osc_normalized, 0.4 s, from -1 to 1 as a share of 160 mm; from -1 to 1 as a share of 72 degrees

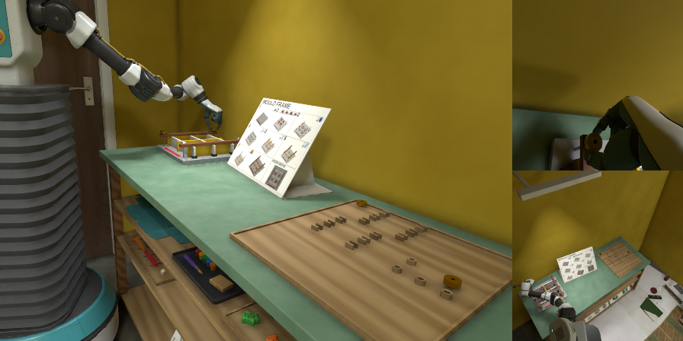R 386 -693 877, 1 1 -100, -4 -100 -1, 11, tips 15 28 124, 16 64 125, 7 45 62, -10 43 56, -22 41 51. Base. Camera -1259 -631 1126, 95 -16 -27, -15 -99 5

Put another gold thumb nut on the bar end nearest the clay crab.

[0.002, -0.001, 0.002, 0.001, 0.003, -0.304, 1.00, 0.000, 0.000, 0.000, 0.000, 0.000, 0.000, 0.000, 0.000, 0.000, 0.000, 0.000, 0.000, 0.000, 0.000, 0.000, -0.002, -0.001, -0.001]
